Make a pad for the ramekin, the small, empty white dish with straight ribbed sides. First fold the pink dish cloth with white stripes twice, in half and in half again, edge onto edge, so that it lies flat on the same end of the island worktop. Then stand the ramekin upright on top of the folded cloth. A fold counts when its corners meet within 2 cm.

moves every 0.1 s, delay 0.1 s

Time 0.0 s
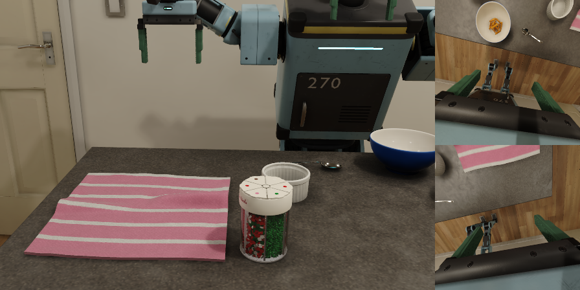C520 R475539499500600500400500506110e459494573 L581515502500600499400500506110e654483508

hold
R500503496
R499509489
R498518478
R497526466
R497531459
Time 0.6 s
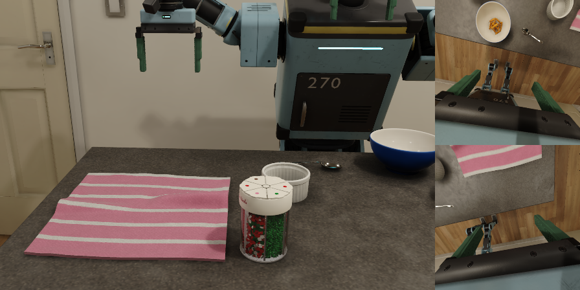C520 R474544492500600500400500506110e460493568 L581515502500600499400500506110e654483508

R497533458500501500500
R498533459
R498533459
R497532459
R497533458499501500500
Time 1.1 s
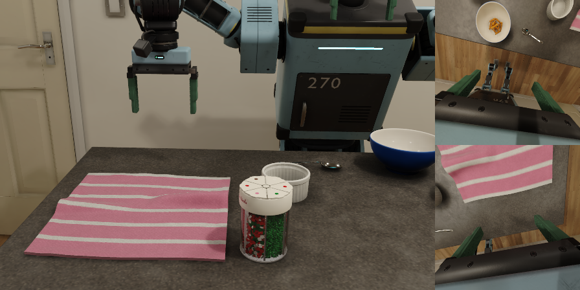C520 R472561470500600501400500507110e466495547 L581515502500600499400500506110e654483508

R498528465
R498520475
R499510485
R499504495499500500500
hold
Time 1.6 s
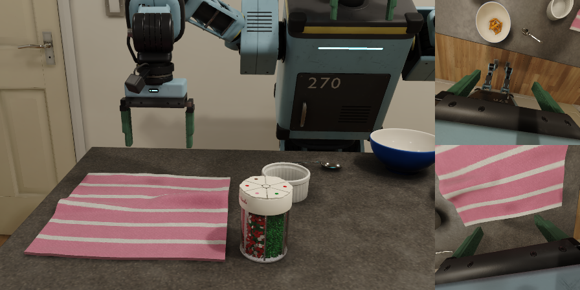C520 R471572456500600501400500508110e473502531 L581515502500600499400500506110e654483508

hold
R500501500
R499507499
R498515498
R496525496
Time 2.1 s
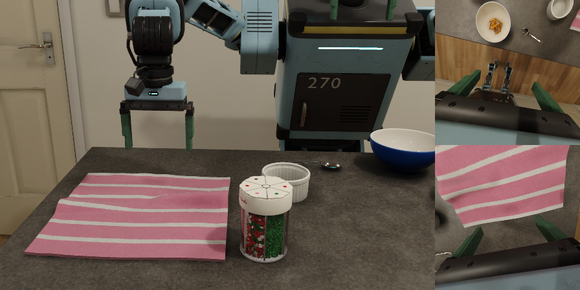C520 R470574455500600500400500508110e472503530 L581515502500600499400500506110e654483508

R495533495
R496532496
R498524498
R500514500
R500508500
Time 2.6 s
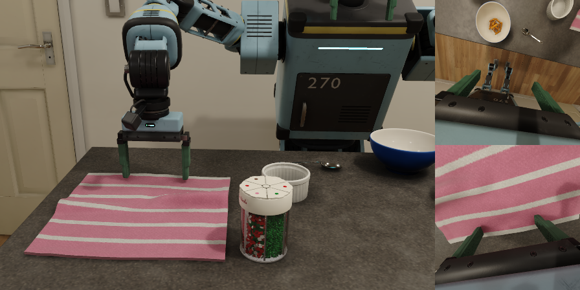C520 R468589454500600500400500508110e472510526 L581516502500600499400500506110e654483508

hold
R500502500
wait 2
R500502512
R499501524
R499501532
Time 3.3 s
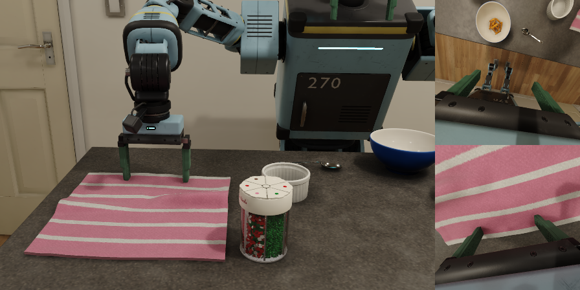C520 R469590455500600500400500508110e471510528 L581516502500600499400500506110e654483508

R499501535
R500501536e484491530
R499500536e485492531
R499500536
R499500535
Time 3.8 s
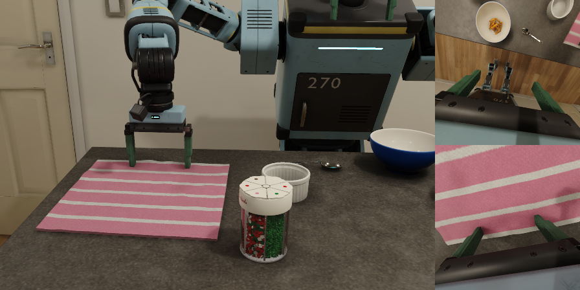C520 R469590473500600500400500508110e462505543 L581516502500600499400500506110e654483508

R499496532
R499492527
R500482515
R500475505
R500482500
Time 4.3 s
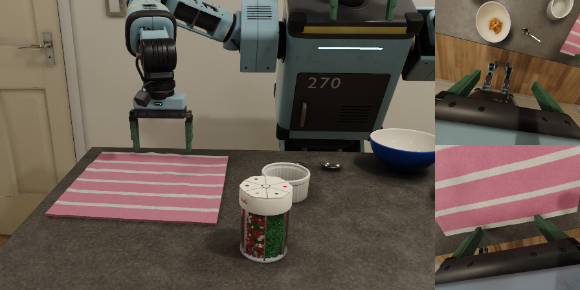C520 R469588488500600500400500508110e456505559 L581515502500600499400500506110e654483508

hold
hold
R500500500
hold
R499499500
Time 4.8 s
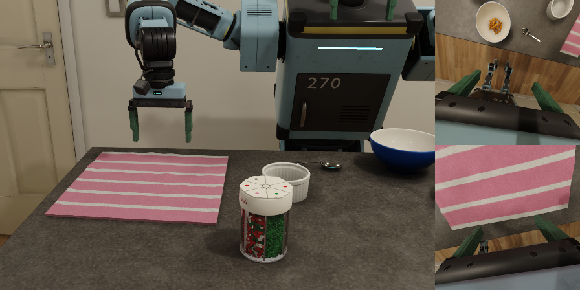C520 R469582488500600500400500508110e456504560 L581516502500600499400500506110e654483508

R497498500499502500500
R493497501499504501500
R490496503499506501500
R486494504499508501500
R483493505499509501500
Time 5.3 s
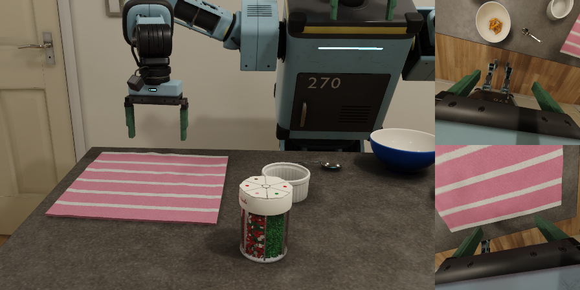C520 R465580489499600499401499514110e455504562 L581515502500600499400500506110e654483508

R481492505498511501500
R479492507498513501500
R477492508498515501500
R477493509498516501500e494510516
R477494510499517500500e493515516
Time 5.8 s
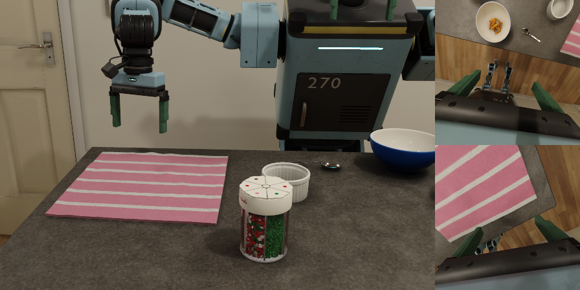C520 R454576493497600496407499538110e453507570 L581515502500600499400500506110e654483508

R476495511499518499500e493516516
R477497511498519499500e494516515
R479498511498519499500e494518513
R482500510499520498500e494522511
R484502508500520498500e495521508
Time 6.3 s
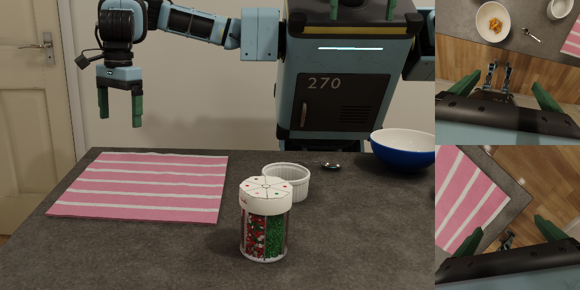C520 R443574499498600494426503567110e449516578 L581515502500600499400500506110e654483508

R486504507500519497500e496521506
R489504505500518497500e496524502
R492505503501518497500e497524500
R494506500501518497500e497524496
R497506497501516497500e498522493
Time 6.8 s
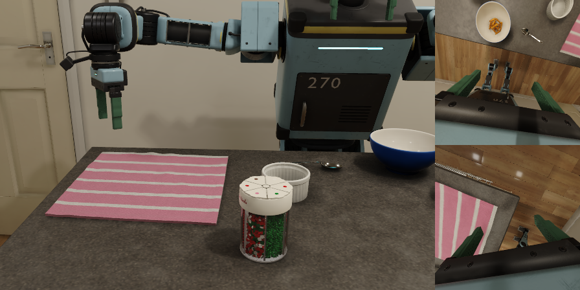C520 R437576502501600494454506589110e447528581 L581516502500600499400500506110e654483508

R500503494501515498500
R502503493502514498500
R503500491502514498500e500518486
R505500489502513499500e501513484
R505497488501512500500e502511483
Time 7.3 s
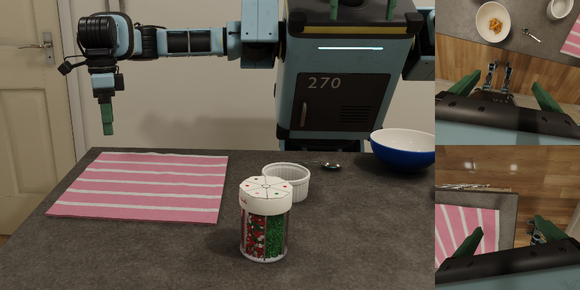C520 R437577498504600496480504598110e447539575 L581516502500600499400500506110e654483508

R506496488501510500500e502507483
R506495488502509500500e503506483
R507493487502509500500e503503482
R507493488501508501500
R506492490501507501500
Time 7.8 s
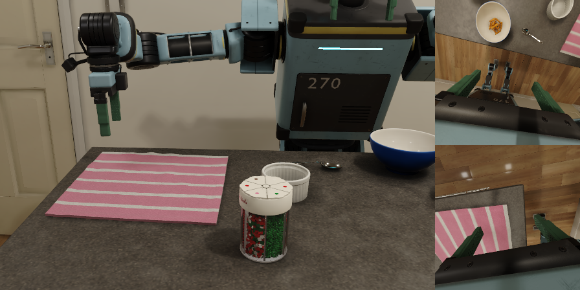C520 R441574491503600499499501600110e448543566 L581516502500600499400500506110e654483508

R505492491501506501500
R504493492501505502500e503499489
R504494493500504502500e502497492
R503495495500503501500e502499493
R502496497500502500500e501499495
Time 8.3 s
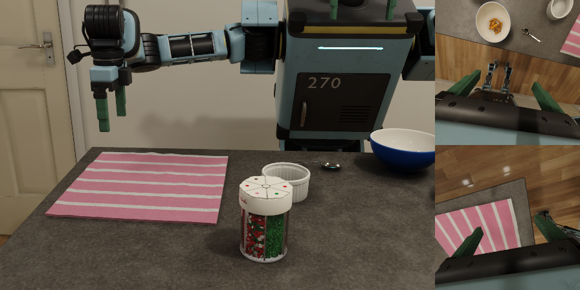C520 R443570486500600500508500600110e450543559 L581515502500600499400500506110e654483508

R501498498
R500499499500501500500
hold
hold
hold
R500502500500500500460
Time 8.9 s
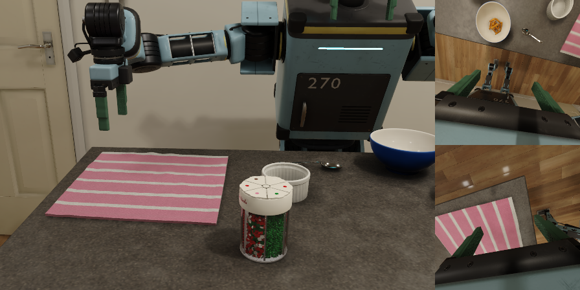C520 R444569485500600500511500599110e450543557 L581515502500600499400500506110e654483508

R500503500500500501460
R501505500500499500460
R501508500500499500460
R500512500500500500460
R500514500500500500460
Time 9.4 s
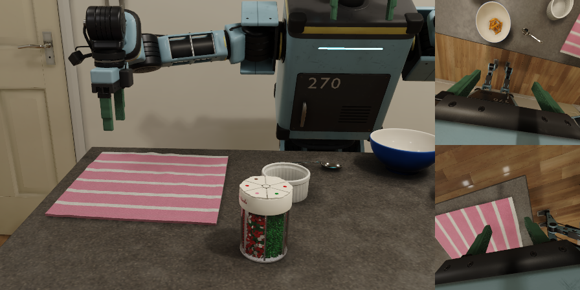C520 R444572485500600500510500600070e450543558 L581515502500600499400500506110e654483508

R501517500
R501519500
R501520500
R501520500
R501518500
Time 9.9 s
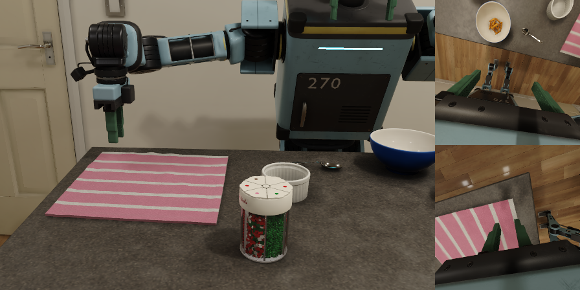C520 R444581485500600500510500600030e449545560 L581515502500600499400500506110e654483508

R501515500
R500512500
R500510500
R500506500
R500504500
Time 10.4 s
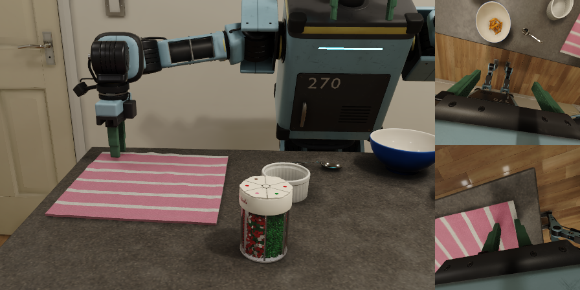C520 R444589485500600500510500600030e449546562 L581515502500600499400500506110e654483508

hold
hold
hold
R500502500
R500503500
hold
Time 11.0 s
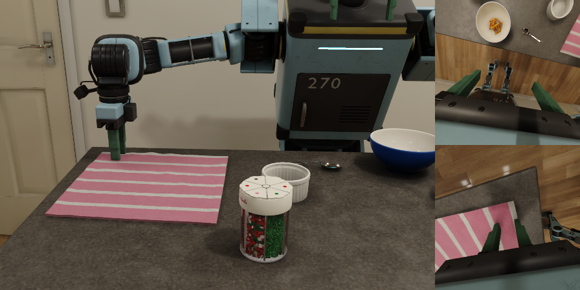C520 R445590485500600500510500600030e449547562 L581515502500600499400500506110e654483508

hold
R500502500500499500490
R500502500500499500490
R500502500500500500490
R500502500500500500490
R500502500501500500493
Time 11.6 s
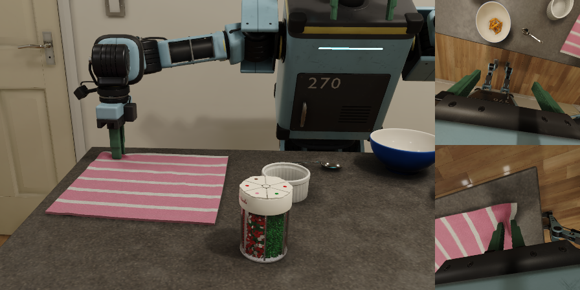C520 R445590485500600499509501600011e449547562 L581515502500600499400500506110e654483508

R500502500501500500495
hold
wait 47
R499499498500500500500
R499494494
R498486486499500500500
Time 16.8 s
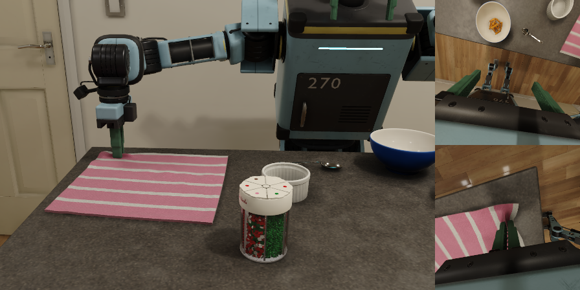C520 R444590485500600500509500600004e449547561 L581515502500600499400500506110e654483508

R497478477499500501500
R496473470499500501500
R497472466498500501500
R496472465498500502500e517489460
R495471464498500502500e520482460
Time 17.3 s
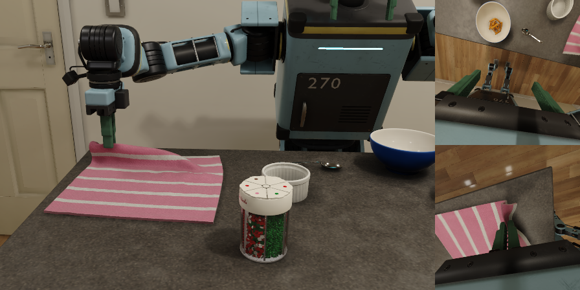C520 R443578472499600498509502600004e454547546 L581515502500600499400500506110e654483508

R495470463
R496472464498500502500
R497477470
R498484480
R498491489
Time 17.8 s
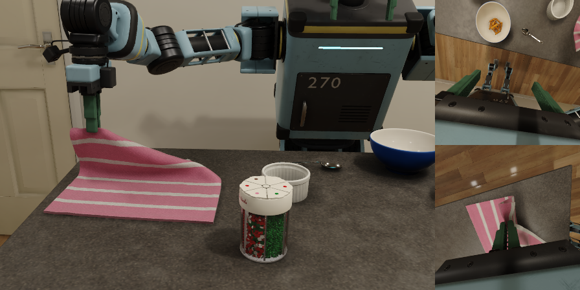C520 R440564455497600495509505599004e468535525 L581516502500600499400500506110e654483508

hold
R499499499
R499500500499500501500
hold
R500500500
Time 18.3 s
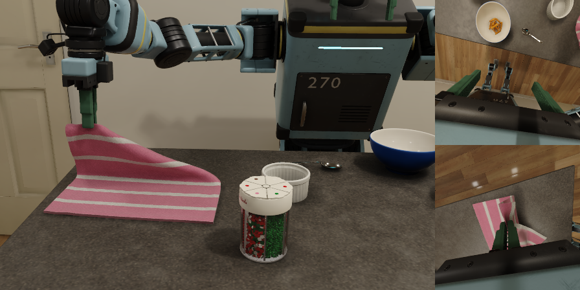C520 R440560451496600494509506599004e471532521 L581516502500600499400500506110e654483508

hold
hold
R499507493498500501500
R497516485495500503500
R495526475491501505500
R494532469488501507500
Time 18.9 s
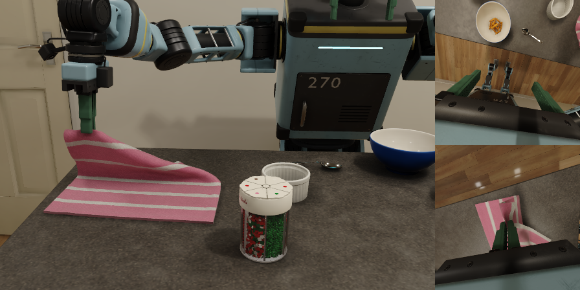C520 R439564448494599491509510599004e471533521 L581515502500600499400500506110e654483508

R495534467487501508500
R495532468487501507500
R496527473488500506500
R497523478490500506500
R498516485492500504500
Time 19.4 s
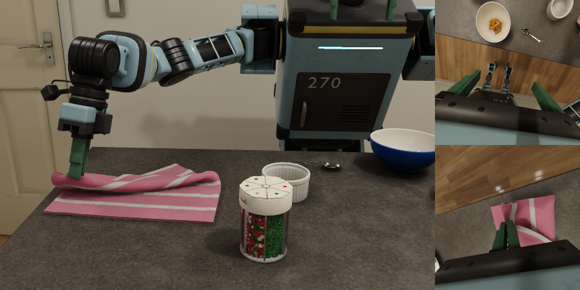C520 R436580432481594470508532595004e473544520 L581515502500600499400500506110e654483508

R499510490494500502500
R499505495
R500501498499500501500
hold
hold
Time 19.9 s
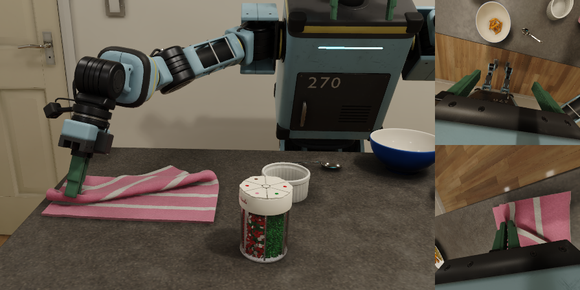C520 R436585427477590463506540592004e473548520 L581515502500600499400500506110e654483508

R500500500500500500528
hold
hold
hold
hold
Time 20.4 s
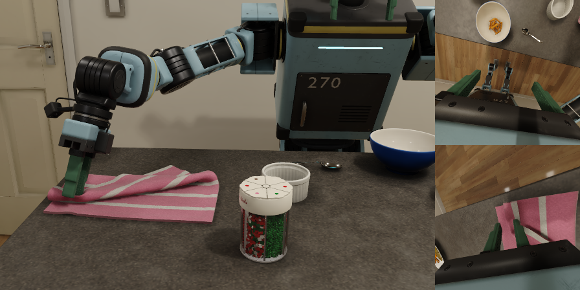C520 R436585427477590463506540592032e473548520 L581515502500600499400500506110e654483508

hold
R500501499
R499498493496500502500
R498495485493500504500
R498489482491500504500
R499480484491500504500
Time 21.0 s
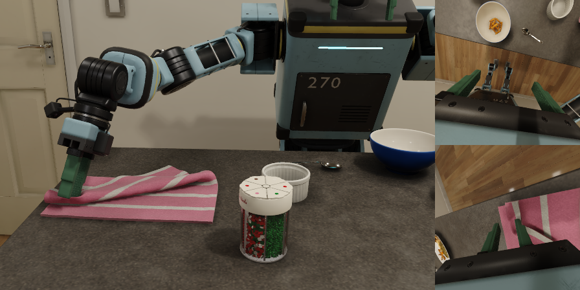C520 R435584424474587458505544589032e473548520 L581515502500600499400500506110e654483508

R501467497497500502500e495486502
R506460512504500498500
R518469526509500495500
R531485535512500493500
R538496540514500492500
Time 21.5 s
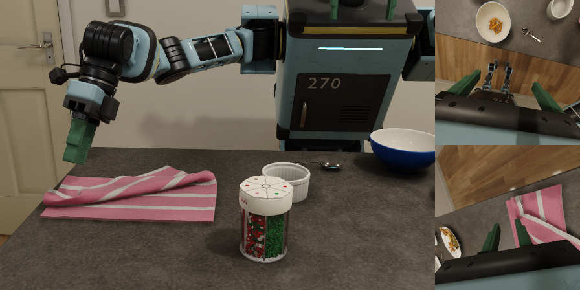C520 R441568428475588460506543590032e471542522 L581515502500600499400500506110e654483508

R540499541514500491500
R542499543515500491500
R543500545515500491500e491503512
R542499544515500491500e491498512
R541499542515499491500e491492511
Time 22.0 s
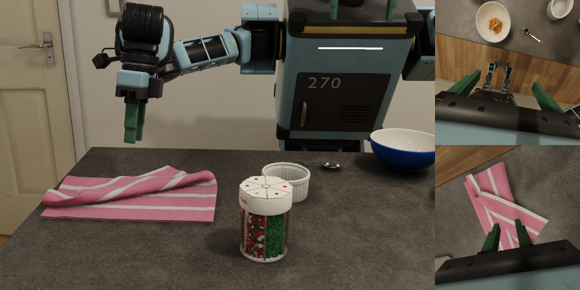C520 R463567450490598483510518598032e464545530 L581515502500600499400500506110e654483508

R536499536513499492500e492489509
R526499527510500494500e494488507
R515500516506500496500
hold
hold
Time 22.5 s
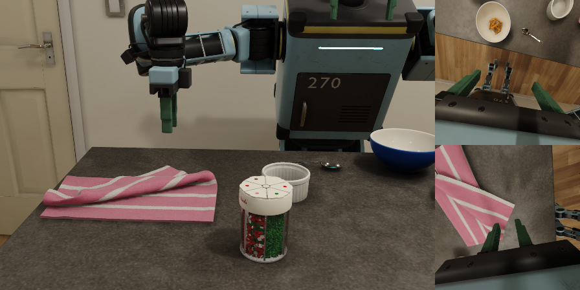C520 R477567464499600499511501599032e460540535 L581515502500600499400500506110e654483508

hold
R499509500500498500500e498500503
R497520500500496500500e496501506
R494535501500492500500e494506510
R492544501500490500500e494510511
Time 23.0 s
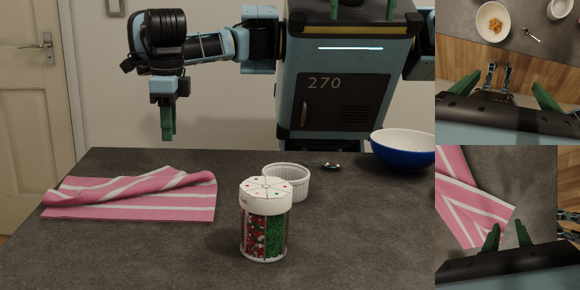C520 R476571464500600500508500600032e459541536 L581515502500600499400500506110e654483508

R493542501500492500500e496512508
R496532500500495500500
R499521500
R500512500
hold
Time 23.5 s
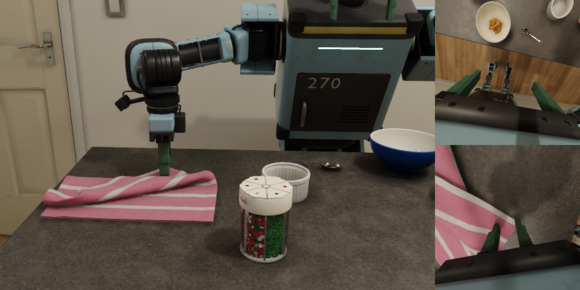C520 R473590464500600500496500600032e458546539 L581515502500600499400500506110e654483508

hold
hold
R500503500500500500490
R500503500500500500490
R499503500501500500490
R499503500501500500490
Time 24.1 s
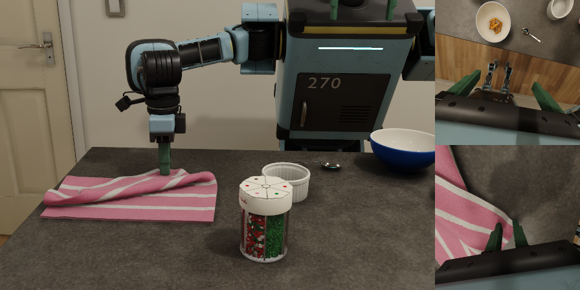C520 R473590464500600499496501600022e458546540 L581515502500600499400500506110e654483508

R500503501500500500491
R500503501500500500494
R500503501501500500495
hold
hold
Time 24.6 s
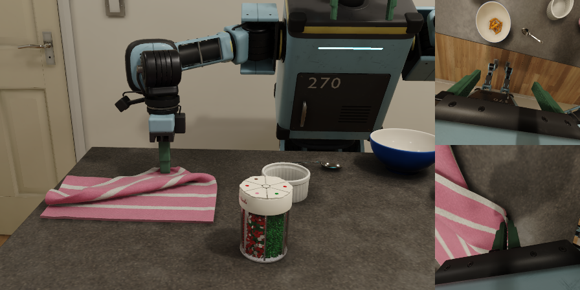C520 R473590464500600500495500600005e458546540 L581515502500600499400500506110e654483508

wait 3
R500502500
R501497497500499500500
R502490492500497500500
R504478483500494500500
R507469476500491500500
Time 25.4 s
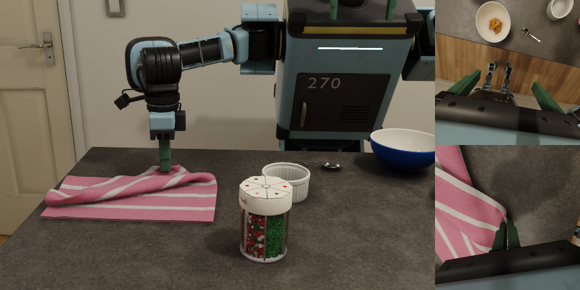C520 R474587462500600500492500600005e458546538 L581515502500600499400500506110e654483508

R508465472500489500500
R508464471500488500500
R508464471500488501500
R508467472500489501500
R507476479500492501500
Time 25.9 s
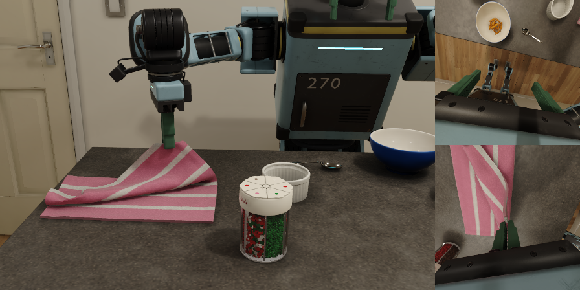C520 R478568447500600500472500596005e470538522 L581515502500600499400500506110e654483508

R504484487500494500500
R501493494
R500498498
hold
hold
